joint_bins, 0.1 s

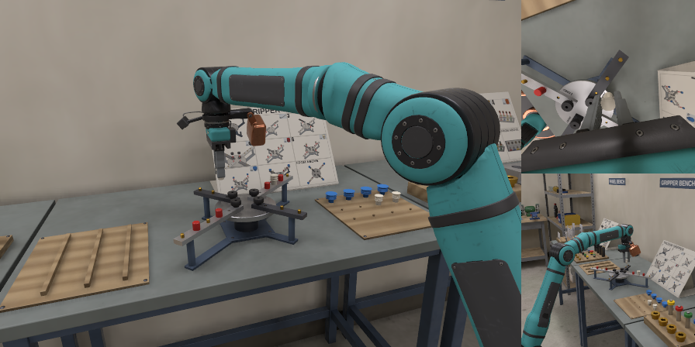R joints -18 23 66 0 90 115, 845 260 136, 0 0 -100, 99 -12 0, 22. Camera -25 487 412, 89 -35 -30, -37 -93 -2

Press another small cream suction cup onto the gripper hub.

127 129 128 127 128 126 0
